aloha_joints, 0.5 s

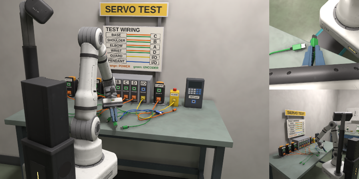R joints -17 8 134 -18 72 161, 303 5 51, -41 -44 -80, -74 68 0, 6. Torso joints 386. Base. Camera -670 -654 557, 84 47 -27, 49 -87 2
[-0.301, 0.136, 2.340, -0.322, 1.260, 2.808, 0.05, 0.386, 0.000, 0.000, 0.000]

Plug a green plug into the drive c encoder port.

[-0.310, 0.134, 2.338, -0.318, 1.264, 2.813, 0.00, 0.386, 0.000, 0.000, 0.000]
